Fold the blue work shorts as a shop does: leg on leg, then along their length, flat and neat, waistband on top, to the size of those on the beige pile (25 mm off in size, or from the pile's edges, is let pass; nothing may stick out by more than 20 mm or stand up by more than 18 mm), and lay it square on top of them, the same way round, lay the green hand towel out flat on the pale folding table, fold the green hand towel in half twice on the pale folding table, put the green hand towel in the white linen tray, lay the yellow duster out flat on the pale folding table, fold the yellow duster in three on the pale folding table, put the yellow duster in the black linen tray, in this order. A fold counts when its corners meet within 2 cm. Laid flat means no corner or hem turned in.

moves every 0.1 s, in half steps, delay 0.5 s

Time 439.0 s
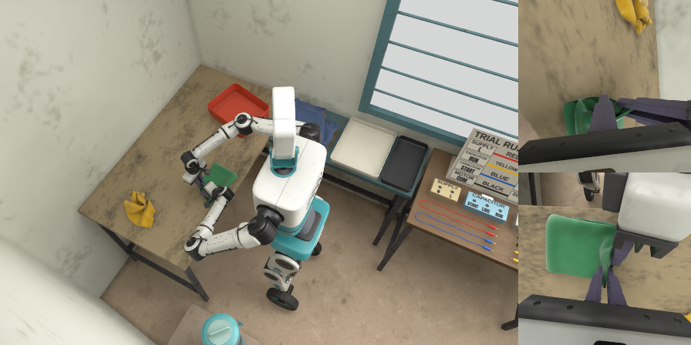C559 R409939496504600505445507416011e470854529 L410945489445571544445429544000e423882390

L495502491
L492504489
L492504487
L492502485
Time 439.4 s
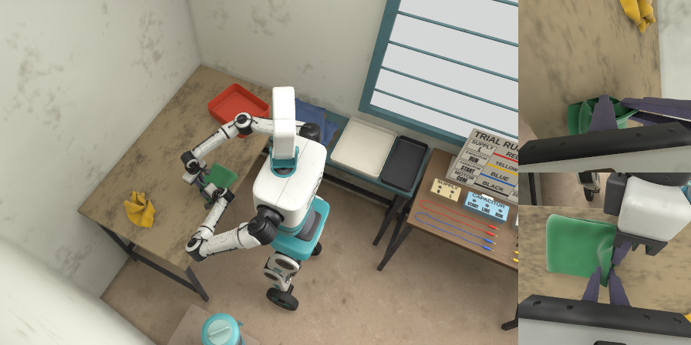C559 R409939496504600505445506416018e470854529 L410947488445570545445429544000e424883390

L491502483
L494502489
hold
L500502498500500500500
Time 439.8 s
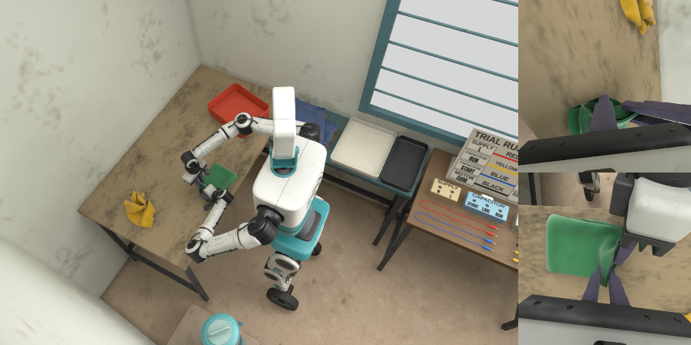C559 R409939496504600505445506416018e470854529 L409947486445570545445429544000e423883387

hold
hold
hold
R500500500500500500491
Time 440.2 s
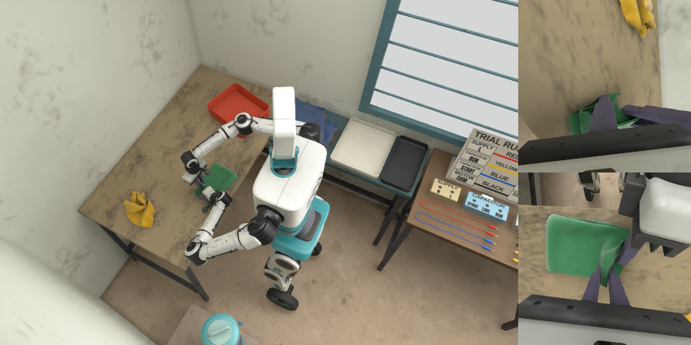C559 R409939496504600505445506416018e470854529 L408947484445570545445429544000e423882385

R500500500500500500491
R500500500500500500491
hold
R500500500500500500494
R500500500500500500494
R500498500500500500494
R503486504500500500494
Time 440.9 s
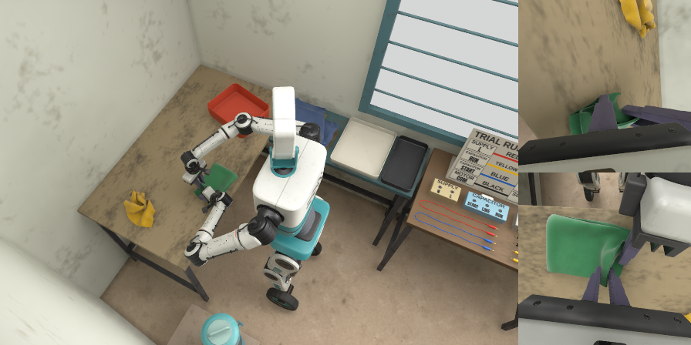C559 R409939496504600505445506416012e470854529 L408947484445570545445429544000e423882385

R508470511500500500494
R511456519e508468529
R513448522
R518446526496500501500
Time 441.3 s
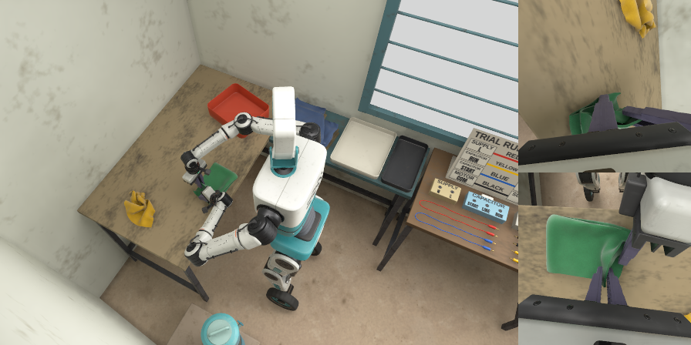C559 R409938496504600505445506416011e470854529 L408947484445570545445429544000e423882385

R521446531492500503500
R522446537490500503500
R524448539492500503500
R524454539
